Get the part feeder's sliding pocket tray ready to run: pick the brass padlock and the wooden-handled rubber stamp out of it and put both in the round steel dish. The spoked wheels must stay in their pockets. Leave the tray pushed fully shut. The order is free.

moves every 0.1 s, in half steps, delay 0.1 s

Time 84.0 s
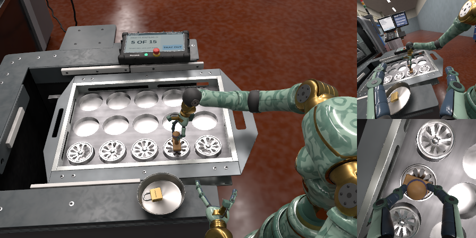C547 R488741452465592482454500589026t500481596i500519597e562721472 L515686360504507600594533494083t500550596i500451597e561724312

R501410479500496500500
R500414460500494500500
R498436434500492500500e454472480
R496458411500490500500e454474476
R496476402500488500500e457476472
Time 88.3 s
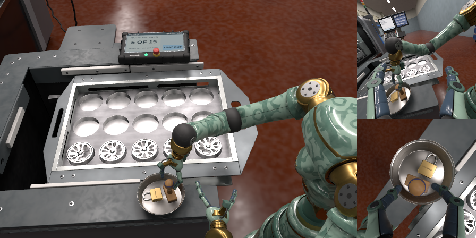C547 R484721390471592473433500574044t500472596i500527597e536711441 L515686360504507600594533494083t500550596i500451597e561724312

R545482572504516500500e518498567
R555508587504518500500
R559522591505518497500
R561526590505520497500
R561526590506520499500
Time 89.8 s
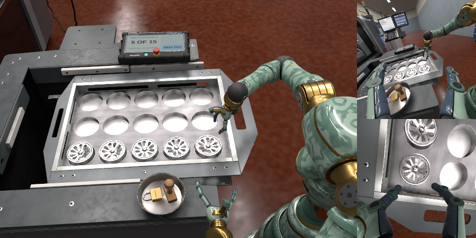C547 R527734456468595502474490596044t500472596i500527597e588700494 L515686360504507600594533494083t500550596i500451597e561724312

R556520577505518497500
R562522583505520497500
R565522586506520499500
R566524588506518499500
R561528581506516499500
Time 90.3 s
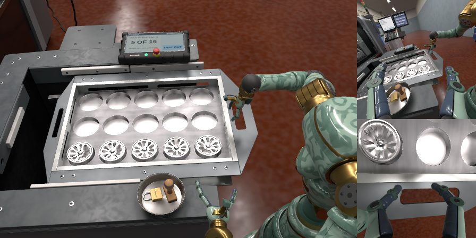C547 R543740478470595511491485599044t500472596i500527597e614711486 L515686361504507600594533494083t500550596i500451597e561724312

R551536575506516499500
R530546556504512500500e527500482
R506556535502506499500
R493554517502502499500
R488544508
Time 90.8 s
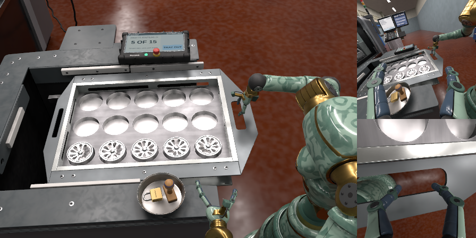C547 R551752493472595517501482598044t500472596i500527597e626713478 L515686360504507600594533494083t500550596i500451597e561724312

R493526504
R498510501
hold
R502498499
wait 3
R501498497
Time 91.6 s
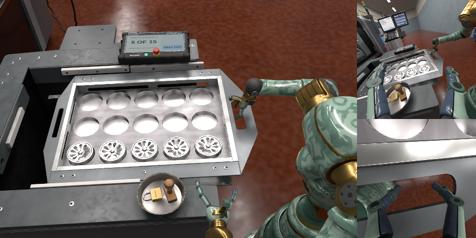C547 R549758494472594518501482598044t500472596i500527597e624715478 L515686360504507600594533494083t500550596i500451597e561724312

hold
hold
R501498497
R495498498
R488498499
R484498499
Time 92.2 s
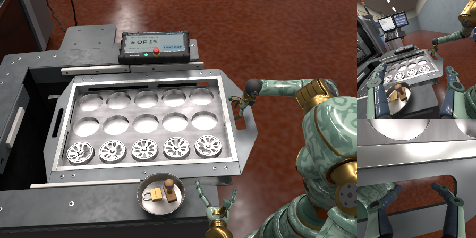C547 R549757494472594518501482598044t500472596i500527597e623715478 L515686360504507600594533494083t500550596i500451597e561724312

R483498497
R479498497
R471498496
R455498496
R440498496
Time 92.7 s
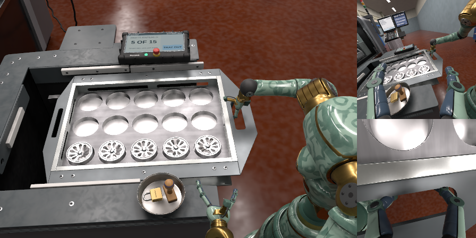C547 R544758494473595518501482598044t500472596i500528597e618716481 L516686361504507600594533494083t500550596i500451597e561724312

R434496497
R433496496e435496521
R440496496
R452496497
R465496497
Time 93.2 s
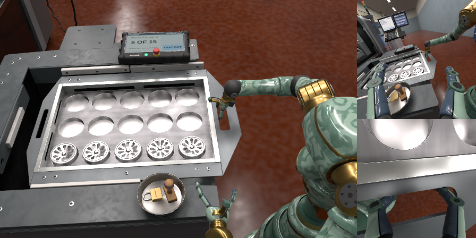C547 R528758493472594518500482598044t500472596i500527597e603716485 L515686360504507600594533494083t500550596i500451597e561724312

R474496497
R481498498t500500501
R484498499
R490498498
R497498499t500501500
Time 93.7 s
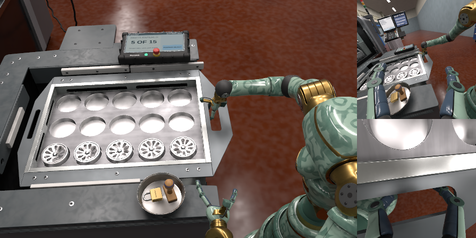C547 R521757493472594518501482598045t500472597i500527597e596716486 L515686361504507600594533494083t500550596i500451597e561724312

hold
hold
R496498497
R493498499t500501499
hold
hold
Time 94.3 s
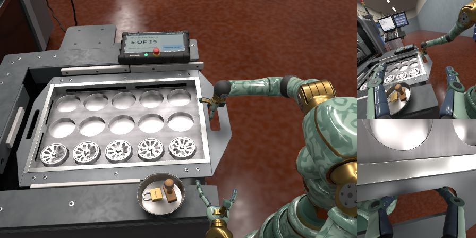C547 R520758493472595518500482598044t500472597i500528597e595716486 L515686361504507600594533494083t500550596i500451597e561724312

Rt500501500
R495496498i500499500
R497496499i500500501
R511492499t500500501
R526482498500500500500t500494500i500506500
R532456493t500488500i500511499
R535432489t500494500i500506499
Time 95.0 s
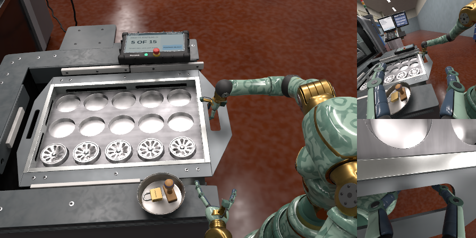C547 R522756493472594518500482598046t500472597i500528597e597716486 L515686360504507600594533494083t500550596i500451597e561724312

R534424492t500488500i500514500
R533426495t500495500i500504500
R528442497t500489500i500512500
R519462497t500492500
R510480497
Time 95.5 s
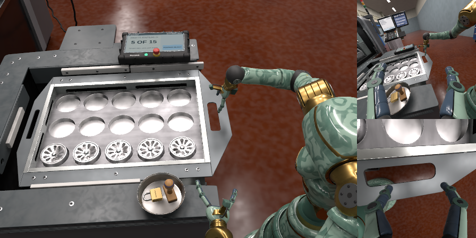C547 R530738491472594518500482598075t500457597i500542597e604712488 L515686361504507600594533494083t500550596i500451597e561724312

R504492500
hold
hold
hold
hold
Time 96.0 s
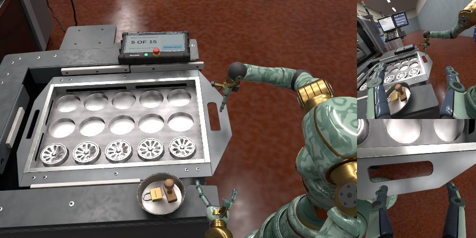C547 R531736491472594518500482598083t500451597i500549597e604712488 L515686361504507600594533494083t500550596i500451597e561724312

hold
hold
hold
hold
hold
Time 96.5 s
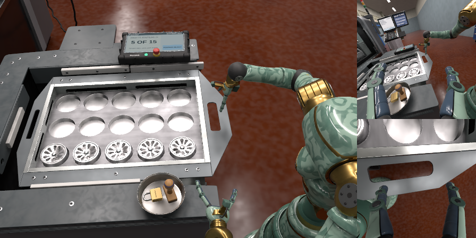C547 R531736491472594518500482598083t500451597i500549597e604712488 L515686361504507600594533494083t500550596i500451597e561724312

done
